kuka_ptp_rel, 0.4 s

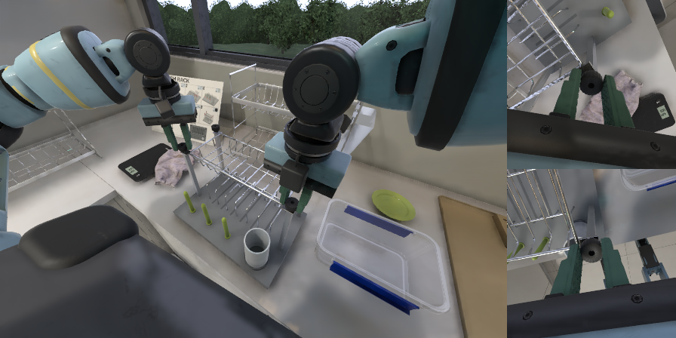R joints 153 3 -108 99 129 -72 92, 375 55 1092, 0 0 -100, -15 -99 0, 23. L joints 138 71 -97 112 104 -102 -102, 423 377 1090, 0 0 -100, -58 81 0, 25. Torso joints 437. Base. Head 26 43. Camera 171 37 1353, 65 33 -68, 45 -90 0

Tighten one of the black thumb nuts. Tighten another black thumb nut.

R: PTP_REL {A1 5.37, A2 -2.01, A3 -5.37, A4 -0.02, A5 6.33, A6 4.47, A7 34.70}
R: GRIP(0.0)
L: PTP_REL {A1 -0.69, A2 0.06, A3 1.01, A4 -0.16, A5 -0.17, A6 -0.39, A7 -38.91}
L: GRIP(0.0)
